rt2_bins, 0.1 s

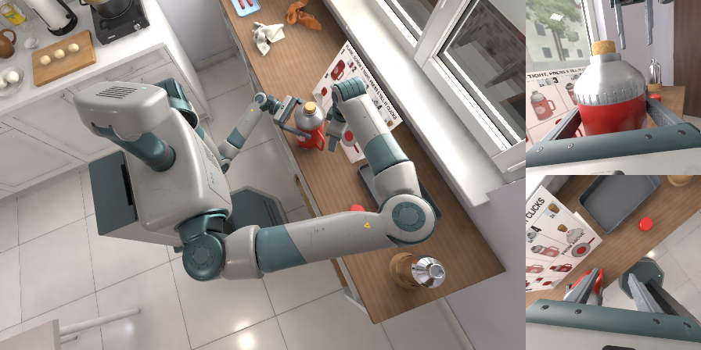R 539 5 307, -1 -1 -100, -77 -64 1, 71. L 533 162 167, 64 -77 0, -77 -64 0, 118. Base. Camera 268 -337 1174, -2 35 -94, 92 -35 -15

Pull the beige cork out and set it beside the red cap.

0 126 143 130 128 128 128 113 128 128 128 128 128 128 40 128 128 128
